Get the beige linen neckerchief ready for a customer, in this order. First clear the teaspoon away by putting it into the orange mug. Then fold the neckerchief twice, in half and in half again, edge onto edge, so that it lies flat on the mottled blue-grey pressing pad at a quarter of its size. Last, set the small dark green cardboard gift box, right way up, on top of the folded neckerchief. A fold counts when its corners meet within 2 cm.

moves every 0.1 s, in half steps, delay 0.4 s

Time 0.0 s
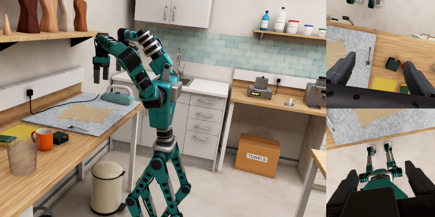C517 R445582683500600500524500597094e491543739 L428588612500600500476500403094e469546552

hold
L499500498
L497502493501498502500
L491504480500492504500
L486506467501488506500
L481510456502484508500
L477514442502482508500e521522466
L475520434502478510500e527528459
L475528428503476512500e527538454
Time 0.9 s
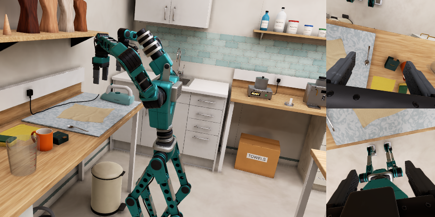C517 R445582683500600500524500597094e491543739 L427588610498600500478500402094e469547551

L475536423503476512500e525548450
L477546423505474511500e524558449
L478556426504474509500e521566450
L480566434504478509500e516574455
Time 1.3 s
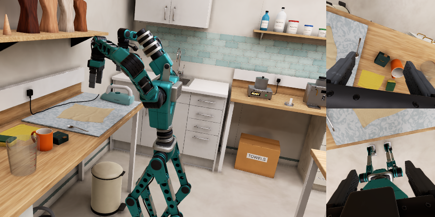C517 R445582683500600500525500597094e491543739 L422592598492600501492501400094e474552543

L481574447506480508500e510582460
L482580462505484506500e504582467
L483584477504488505500e495584476
L483586492502492504500e488582484
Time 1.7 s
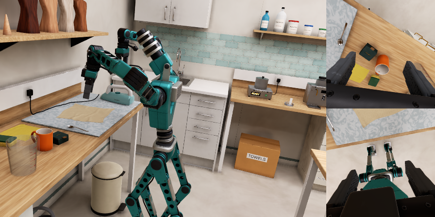C517 R445582683500600500525500597094e491543739 L417602581483599503511505401094e479565531

L484584508502496504500e480580492
L484580523500500504500e475574499
L486574535498504505500e469572506
L487570548498508505500e461570512
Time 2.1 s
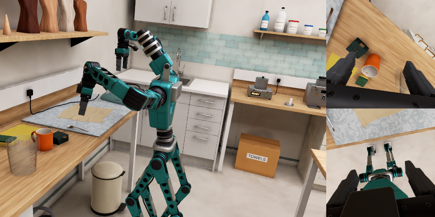C517 R445582683500600500525500597094e491543739 L413619572478597505523510403094e480584524

L485560562497512508500e456556519
L485550571496514511500e450546526
L489542576496516511500e451540528
L492532581497518512500e447532534
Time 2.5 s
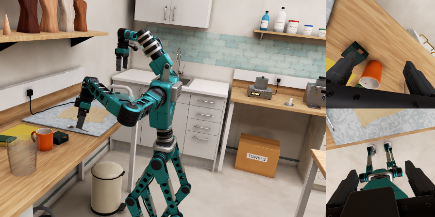C517 R445582683500600500524500597094e491542739 L409637577474597505523511403094e474601523

L493524583496520515500e448526536
L497518581496522515500e451520537
L501510577497520517500e455516537
L503504572497520517500e459510535
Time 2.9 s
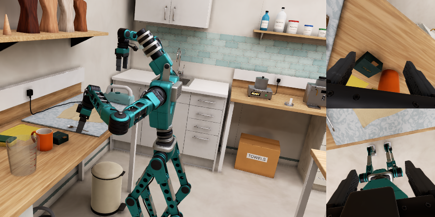C517 R445582683500600500525500597094e491543739 L406649592468595506512510401094e463612529

L503502567496520515500e459500535
L504500560496518515500e464496531
L506498550498516514500e472496529
L506496541497514512500e476496525
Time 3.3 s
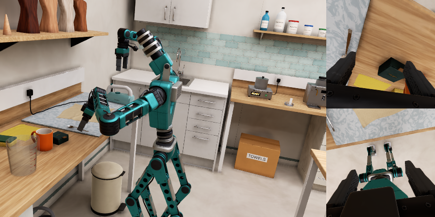C517 R445582683500600500525500597094e491542739 L405653610458590508496507400094e452617537

L507496534498510510500e479494521
L506498526499508507500e484494514
L503498516500506504500
L502498508499504503500
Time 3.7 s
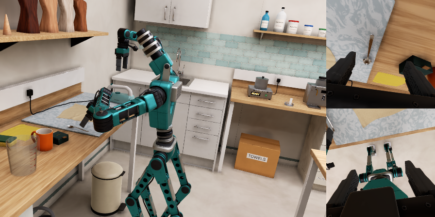C517 R445582683500600500525500597094e491542739 L406653623449585512481503402094e444617544

hold
hold
L496516500500498500482
L489534501500498500460
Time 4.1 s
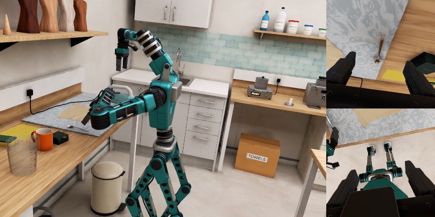C517 R445583683500600500525500597094e491543739 L407652629445582515475500403094e441616548

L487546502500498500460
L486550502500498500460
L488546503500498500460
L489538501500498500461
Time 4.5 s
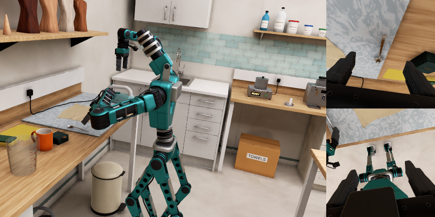C517 R445582683500600500525500597094e491543739 L407653630444582514474500403094e440617549

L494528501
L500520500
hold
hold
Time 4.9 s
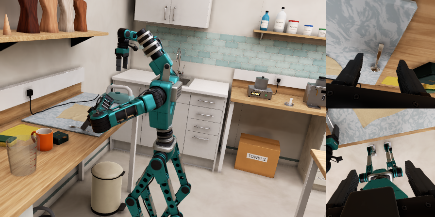C517 R445582683500600500525500597094e491543739 L404664630444582513476499403062e441622549

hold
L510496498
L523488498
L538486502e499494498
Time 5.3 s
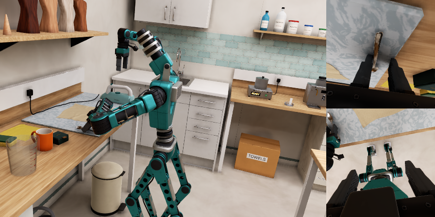C517 R445582683500600500525500597094e491543739 L403667630444582514476500403032e442623550

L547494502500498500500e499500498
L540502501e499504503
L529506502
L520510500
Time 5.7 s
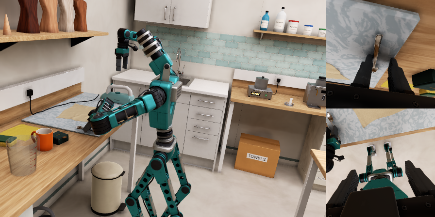C517 R445583683500600500525500597094e491543739 L406666630444582514476500403032e442623549

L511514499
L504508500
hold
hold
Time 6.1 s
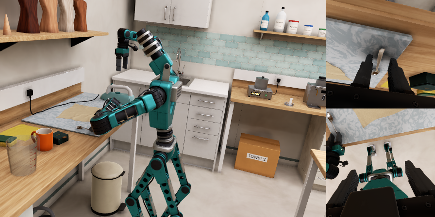C517 R445582683500600500525500597094e491543739 L414666630444582513477500403032e442624550

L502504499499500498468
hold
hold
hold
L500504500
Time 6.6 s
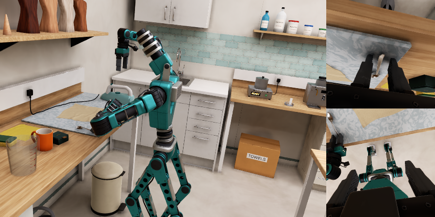C517 R445582683500600500525500597094e491542739 L416667630444581513477500403032e442625550

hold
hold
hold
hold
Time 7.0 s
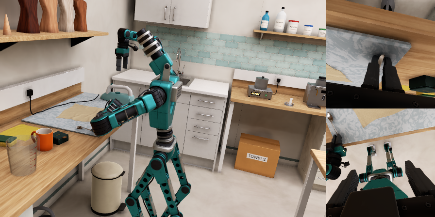C517 R445582683500600500525500597094e491542739 L416667630444582513477500403009e442625550

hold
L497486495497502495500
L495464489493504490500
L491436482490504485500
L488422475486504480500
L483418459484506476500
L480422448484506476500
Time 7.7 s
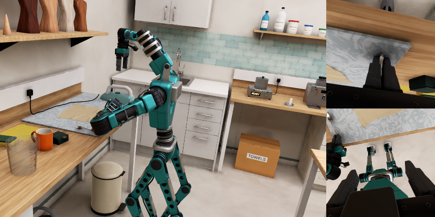C517 R445582683500600500525500597094e491543739 L416667630445583513477499403008e442624550

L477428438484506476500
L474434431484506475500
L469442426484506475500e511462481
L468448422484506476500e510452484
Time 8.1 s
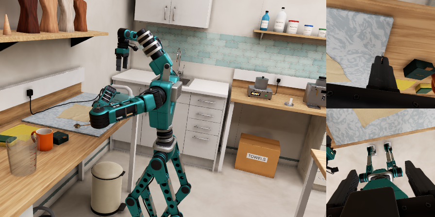C517 R445582683500600500525500597094e491542739 L413651624458591506472494404001e440614548

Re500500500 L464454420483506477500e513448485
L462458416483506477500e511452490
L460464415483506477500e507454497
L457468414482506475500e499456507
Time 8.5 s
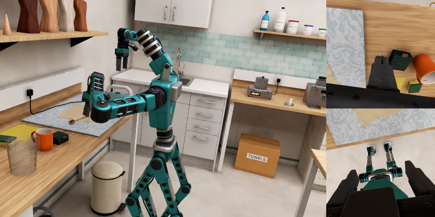C517 R445582683500600500525500597094e491542739 L407636609476597497466489407001e442605544

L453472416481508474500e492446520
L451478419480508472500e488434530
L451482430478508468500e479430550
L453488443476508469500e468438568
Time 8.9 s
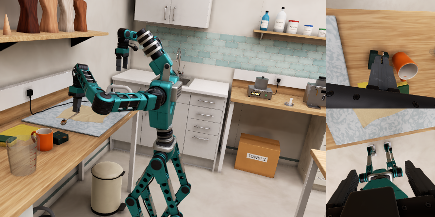C517 R445582683500600500524500597094e491542739 L399626590494599485459484410001e444594542

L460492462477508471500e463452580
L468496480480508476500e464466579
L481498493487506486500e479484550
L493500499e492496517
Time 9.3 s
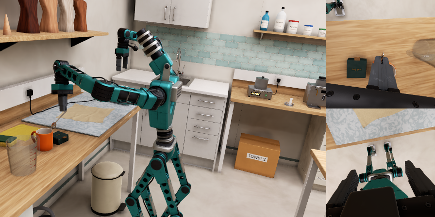C517 R445582683500600500525500597094e491542739 L389621573516595472450483415001e441581549

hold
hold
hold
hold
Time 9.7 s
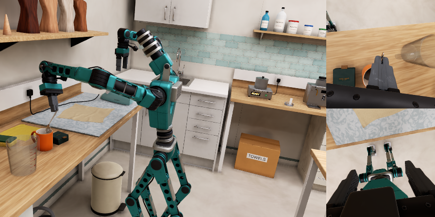C517 R445582683500600500524500597094e491542739 L382619567530586459443481420001e435573564

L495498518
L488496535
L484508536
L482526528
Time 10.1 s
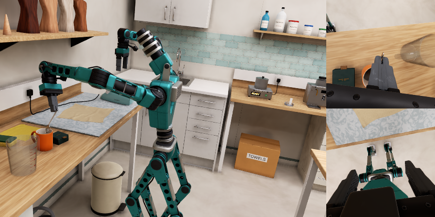C517 R445582683500600500525500597094e491542739 L382620567530586458443481420001e435573564

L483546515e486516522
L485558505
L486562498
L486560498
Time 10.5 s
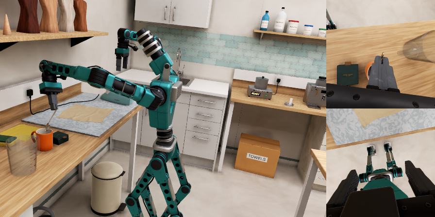C517 R445582683500600500525500597094e491542739 L380620573530586458443481420001e432574569

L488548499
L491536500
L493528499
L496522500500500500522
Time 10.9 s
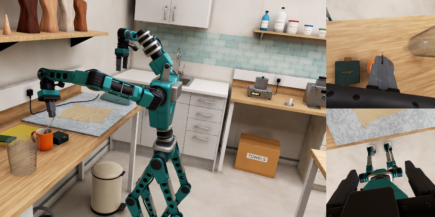C517 R445582683500600500525500597094e491542739 L377632574530586458443481420001e429579572

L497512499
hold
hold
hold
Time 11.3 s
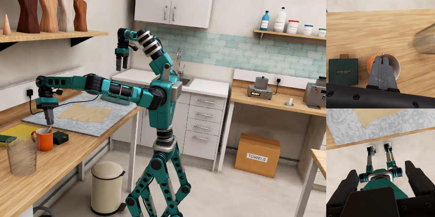C517 R445582683500600500525500597094e491542739 L375640574530586458443481420001e427584574

hold
hold
hold
R497512508500492500497 L496480506
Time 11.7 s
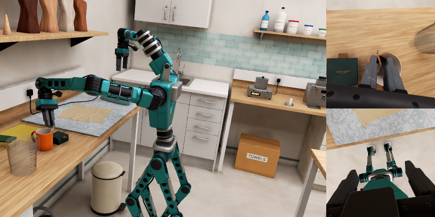C517 R445582683500600500525500597094e491542739 L374642574530586458443481420022e427585574

R492526520500482500500 L494460516501502502505
R489542532500474500492 L499450540504508500500e504470518
R485554538500468500489 L509452562507514501500
R483560543500462500500 L526472578512522501500
R480564547500458500493 L538496588515528499500
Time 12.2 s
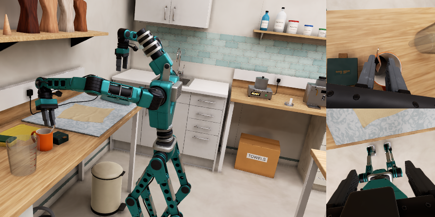C517 R445583683500600500522500598094e490543740 L374641575530586458443481420023e427585575

R480566547500456500500e495542540 L542506593515528499500e508482494
R481568549500456500494e497540537 L544508597516528501500e507482501
R481566549500458500500 L544508598516530501500e504488505
R481566549500458500494 L544506597518530500500e501492511
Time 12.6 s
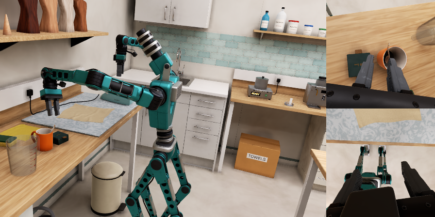C517 R442595692500600500498500600080e488550748 L376632587525588460435485426028e428578576

R481566549500456500500 L543506595518530500500e497494517
R483566548500456500493 L543506595516530501500e495496522
R482566546501458502500 L544510597516530501500e493498528
R480566547501458502494 L544512597517530499500e493500532
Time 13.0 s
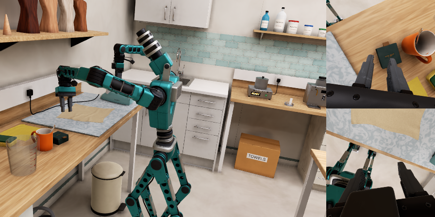C517 R437609702500600500466500594066e487560756 L386633608515593466419492441028e429575576

R481566549500456500500 L543518595517530499500e492506535
R481566549500456500494 L544526592516530501500e490510536
R481566549500458500500 L543538590516528501500e489516538
R480566547500458500494 L539546588516526501500e489520543
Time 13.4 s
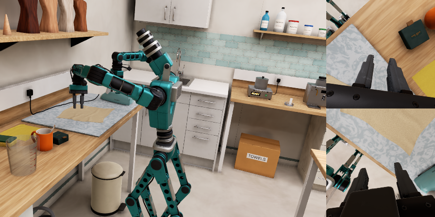C517 R433624713500600500437500578053e487570763 L395635629507596475408497461028e429573580

R480568547501456502500 L537554582513524500500
R482566546501456502495 L537558578513524500500
R483558543500462500500 L535560574513522500500
R485550538500468500500 L532554567512520501500
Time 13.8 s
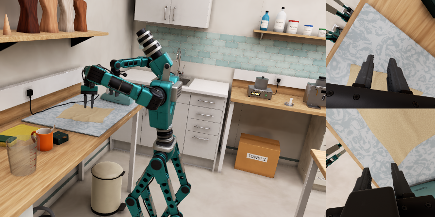C517 R429639724500600499415501553041e488579767 L405640650503599485402500483028e427575589

R489538527501474502500 L524540551509516500500e498520534
R493524519501482502500 L516526534507510501500
R497512508 L508514516
R498504501502498499497 L502504504502502499500
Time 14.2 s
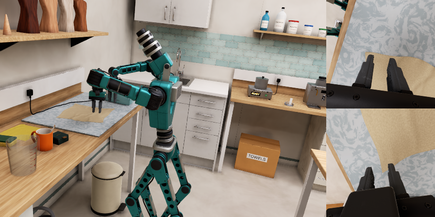C517 R425653734500600500403500524030e488587770 L413653668501600495400501501028e424582599

hold
R500498500500500500500
hold
hold
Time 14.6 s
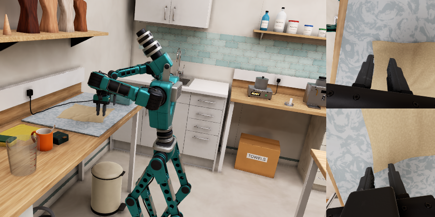C517 R423660738500600500400500510030e488590770 L417659676500600500400500509028e424586605

hold
R496518502e494498496 L495518498
R492534506 L492536497
R490538507 L492540497
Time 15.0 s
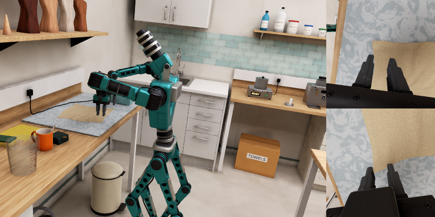C517 R423660738500600500400500510027e488590770 L417659676500600500400500510028e424586605

R494534505 L493532499
R497526504 L496524500
R500520500 L499520498
hold
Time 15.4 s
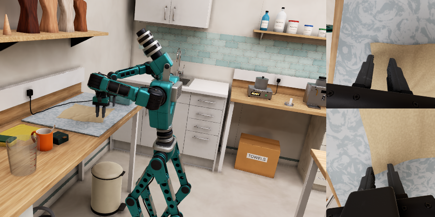C517 R422663739500600500400500510027e487591770 L416663676500600500400500510028e424588605

R500506500 L500504500500500500497
R500506500 L500506500498500501490
L500504500498500501490
hold
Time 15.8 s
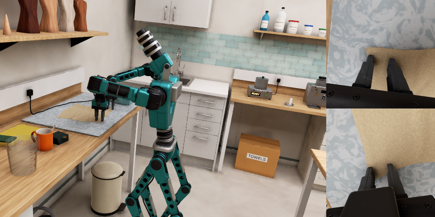C517 R421669740500600500400500510027e485593769 L415669675500600500400500510028e423592605

L497506499500498500509
hold
L500504500500500500500
hold
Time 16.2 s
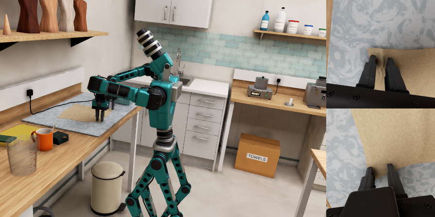C517 R421669740500600500400500510027e485594769 L415669675500600500400500510019e423592606

hold
R500506500500500500490 L502504499500500500490
R500506500500500500490 L502506499500500500490
R500506500500500500490 L500506500500500500490
L497504499500500500491
R500506500500500500491 L497504499500500500491
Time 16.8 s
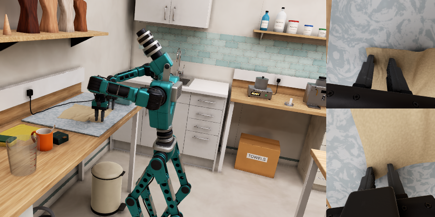C517 R421669740500600500400500510027e485594769 L415669675500600500400500509027e423592606

R500506500500500500491 L497506499500500500492
R500506500500500500491
R500506500499500498492
R500506500499500498495
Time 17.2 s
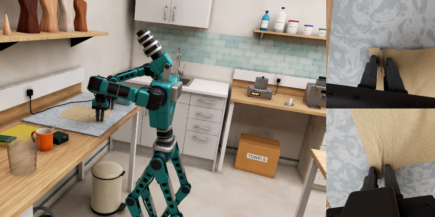C517 R421669740500600500400500510017e485594769 L415669675500600500400500509016e423592606

hold
hold
hold
hold
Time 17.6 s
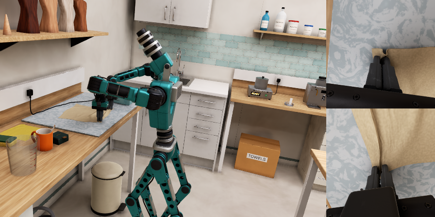C517 R421669740500600500400500510007e485594769 L415669675500600500400500510006e423592606

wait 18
L497504499498500501495
hold
L497506499500500500500
hold
hold
hold
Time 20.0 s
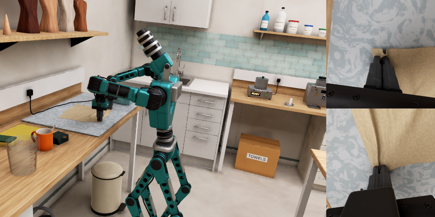C517 R421669740500600500401500510002e485594769 L415669675500600500400500510006e423592606

hold
R494484501 L493484499
R489460501 L486458498e503474496
R488432493 L486432493e506458488
R497414484 L494416483
R509408472 L506408471
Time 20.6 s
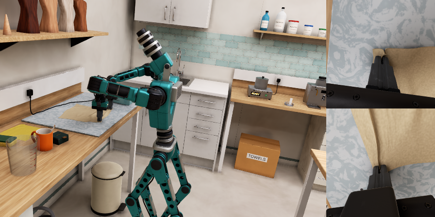C517 R421669740500600500401500510002e485594769 L415669675500600500400500510002e423592606

R519406460500502500500e508454494 L516406459500502500500
R525406455e507454492 L522404454
R526406452500502500500e506456490 L522404454499502498500
R527406454e505456487 L522406454497502499500
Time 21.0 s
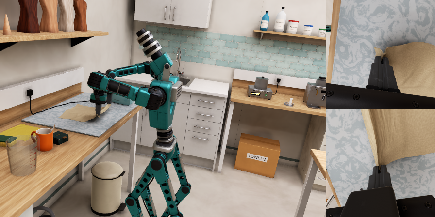C517 R419658738500600500400500510002e485589768 L413658674500600500400500510002e424584602

R527406454499502498500e503456483 L522408454497502499500
R527406454 L522408454500502500500
R526406452500502500500 L521406455500502500500e527462459
R526406452 L521406455e529460464
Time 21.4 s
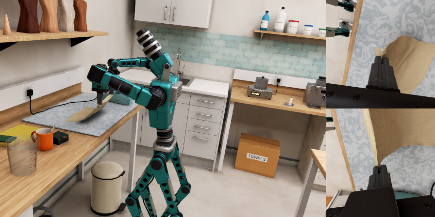C517 R424637730500600500401500511002e487579767 L416637665500600501401499511002e427574591

R525408455502502499500 L521408455499502498500e528466467
R519416456 L514416456499504498500e526474470
R507434459500502500500 L503432459
R479490479 L476490478
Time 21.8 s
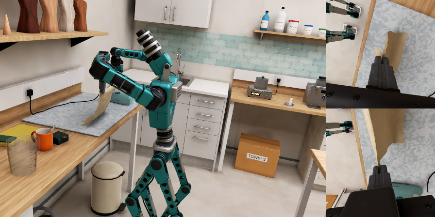C517 R430613718500600500401500512002e488569763 L422613654500600501401500512002e433565581

R447546501 L447546501
R425568514 L425566514
R418558514e457524479 L417558513
R419552512e456522472 L421554511
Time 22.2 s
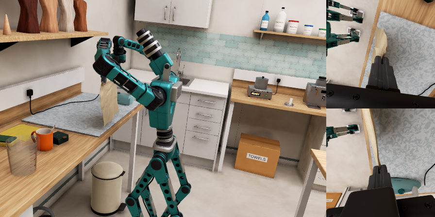C517 R434595708500600501401500514002e487560756 L425595644500600500401500514002e438559574

R421556511e455528470 L421556511
R424564512e456534472 L422564513
R428568512e458536471 L428568512
R436574510e460540472 L436572510
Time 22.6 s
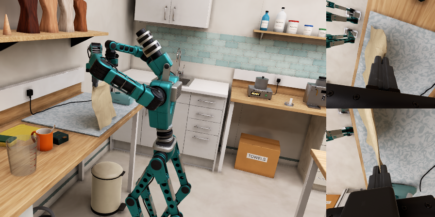C517 R420606709501600500401501514002e478565752 L411606645501600500401501514002e433566577

R443578510e464542475 L444576509
R457582507e473542484 L459582506
R479584503e486538498 L479584503
R513574498 L513574498
